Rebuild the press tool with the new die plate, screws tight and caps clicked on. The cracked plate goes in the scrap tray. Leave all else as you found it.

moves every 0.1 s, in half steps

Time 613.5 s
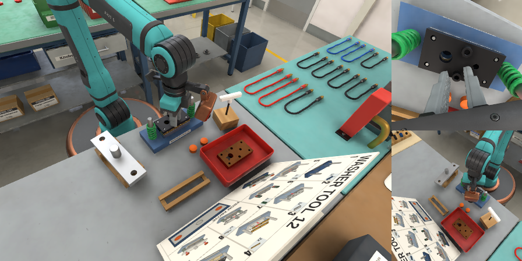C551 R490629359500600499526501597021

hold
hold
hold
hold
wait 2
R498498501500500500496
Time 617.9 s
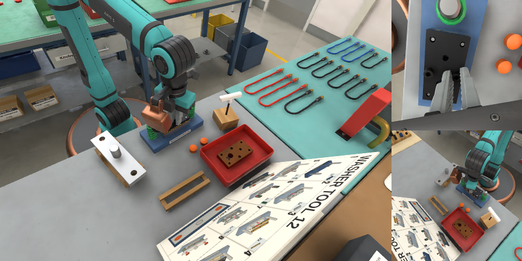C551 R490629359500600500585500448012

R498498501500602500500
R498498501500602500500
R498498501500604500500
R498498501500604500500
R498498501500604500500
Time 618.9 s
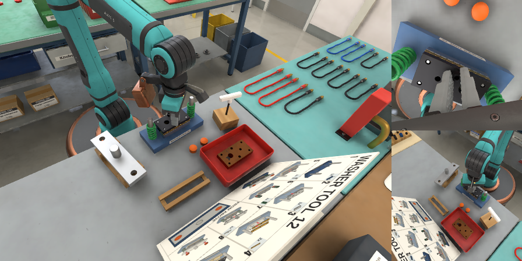C551 R490629359500600500481500402012

hold
hold
R498498501500500500509
hold
hold
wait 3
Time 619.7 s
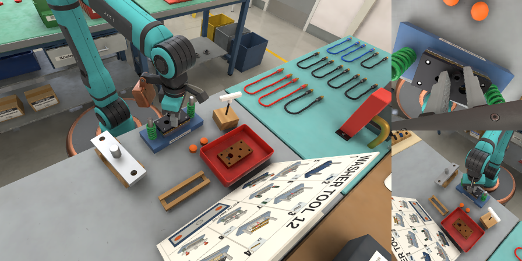C551 R490629359500600500481500402021

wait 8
R499498503500486500500
R499498503500462500500
R498498501500438500500
R498498501500424500500
R498498501500420500500
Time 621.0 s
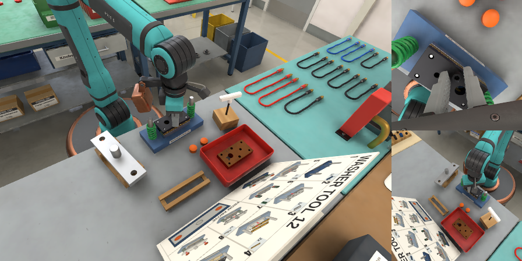C551 R490629359500600500509500400021

R499498503500420500500
R498498501500420500500
R498498501499420498500
R498498501499420498500
R498498501499420498500
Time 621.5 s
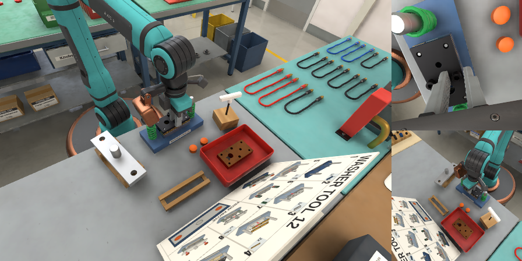C551 R490629359500600500562500422021

R498498501498420501500
R498498501498420501500
R498498501500420500500
R498498501500420500500
R498498501500420500500
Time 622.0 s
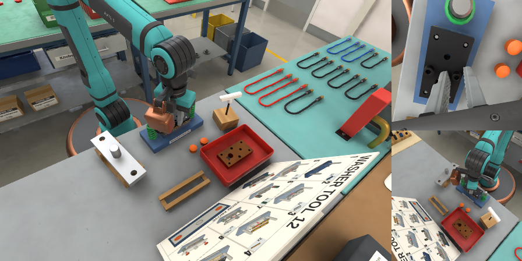C551 R490629359500600500595500469021

R498498501500420500500
R498496501500420500500
R498498501500420500500
R498498501500420500500
R498498501500420500500
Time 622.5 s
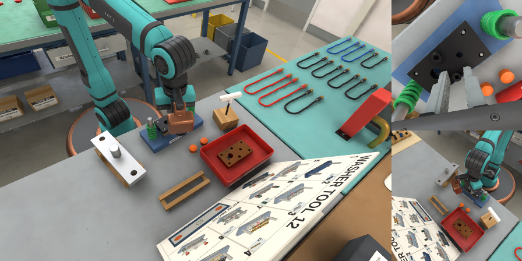C551 R490629359500600500596500527021

R498498501500420500500
R498498501499420498500
R498498501499422498500
R498498501500422500500
R498498501500420500500
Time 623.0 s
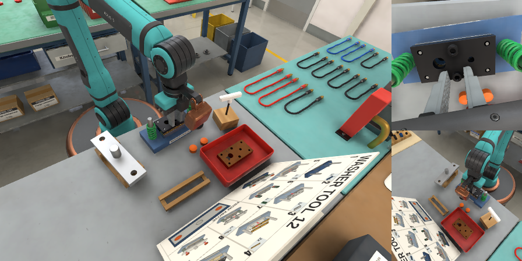C551 R490629359500600499566500575021

R499498503500420500500
R498498504500420500500
R498496504500434500500
R498498501500458500500
hold
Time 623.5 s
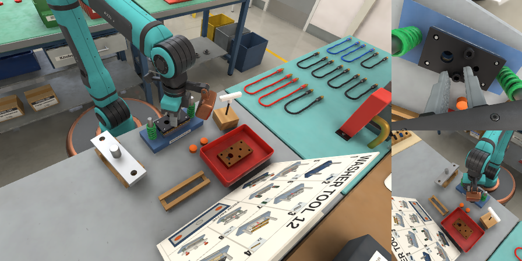C551 R490629360500600500521500598021

hold
hold
hold
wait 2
R498498501500500500496
hold
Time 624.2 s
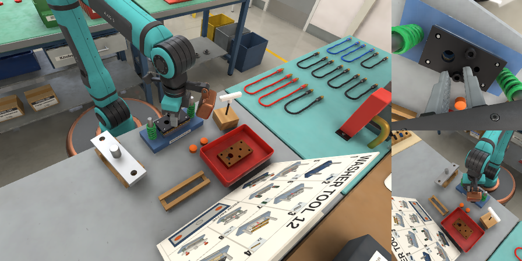C551 R490629359500600500519500598017

hold
R500498500500500500496
hold
R498498501500500500497
R498498501
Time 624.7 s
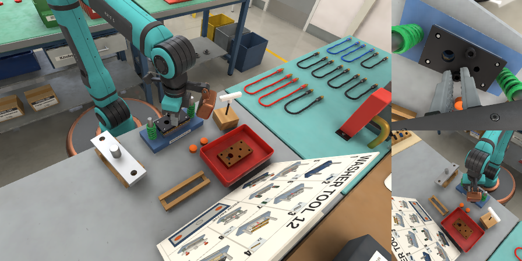C551 R490629359500600500519500598013

R498498501500500500497
R498498501500500500497
R498498501500500500497
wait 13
R498498501500518500500
R498498501500550500500
R498498501500580500500
R498498501500598500500
R498498501500602500500
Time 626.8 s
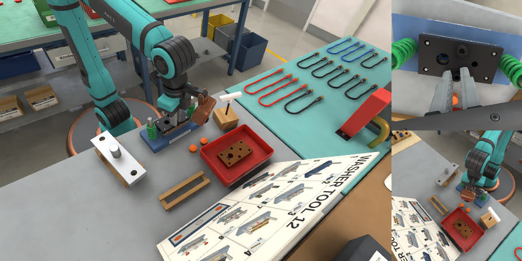C551 R490629359500600500553500585012

R498498501500604500500
R498498501500604500500
R499498503500604500500
R499498503500602500500
R499498503498602501500
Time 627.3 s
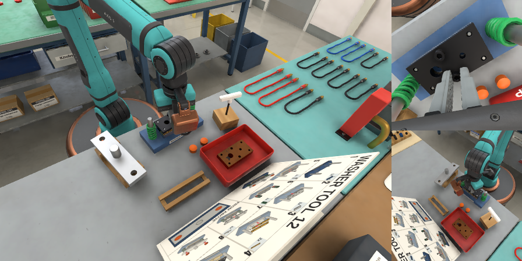C551 R490629359500600500596500526012

R499498503498602501500
R498498501500604500500
R498498501500604500500
R498498501500604500500
R498498501500602500500
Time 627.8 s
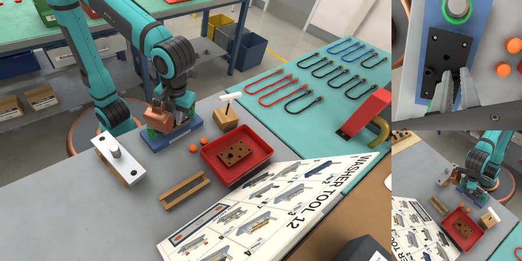C551 R490629359500600500589500454012

R498498501500602500500
R498498501500602500497
R498498501500604500500
R498498501500604500500
R498498501500604500500
